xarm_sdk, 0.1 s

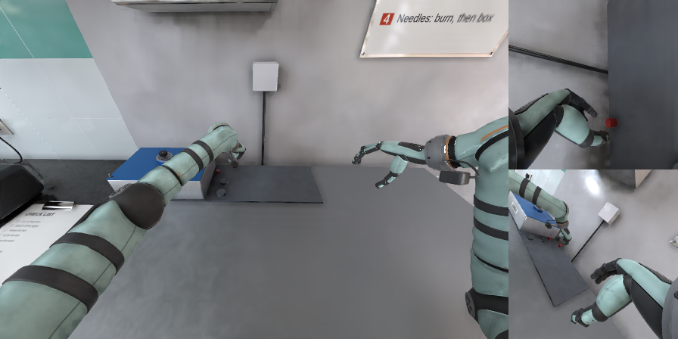R 514 -270 187, 20 26 -94, 86 41 30, 62, tips 13 2 105, 18 77 105, 3 77 105. L 765 100 48, 28 34 -90, -78 63 0, 18, tips 13 -18 105, 13 -61 105, 5 -36 62. Base. Head 1 27. Camera 180 1 446, 79 2 -61, 2 -100 -1
right.set_servo_cartesian([514.4, -269.8, 187.4, 162.6, -8.2, 117.9])
right.set_gripper_position(651)
right.move_thumb(12.7, 2.3, 104.5)
right.move_index(17.7, 76.7, 105.3)
right.move_middle(3.4, 76.6, 105.3)
left.set_servo_cartesian([765.2, 99.6, 48.2, 180.0, 26.0, -129.1])
left.set_gripper_position(192)
left.move_thumb(12.9, -17.8, 104.6)
left.move_index(13.0, -60.8, 105.4)
left.move_middle(4.6, -36.3, 62.4)
base.move(0.0, 0.0, 0.0)
head.move(1.4, 27.1)

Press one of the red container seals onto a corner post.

right.set_servo_cartesian([514.4, -270.0, 187.4, 162.6, -8.2, 117.8])
right.set_gripper_position(655)
right.move_middle(3.6, 77.2, 105.3)
left.set_servo_cartesian([764.6, 99.3, 46.4, 180.0, 26.0, -129.1])
left.set_gripper_position(188)
left.move_thumb(12.9, -18.1, 105.0)
left.move_index(12.9, -61.0, 105.4)
left.move_middle(4.5, -36.3, 62.6)
head.move(1.5, 27.2)
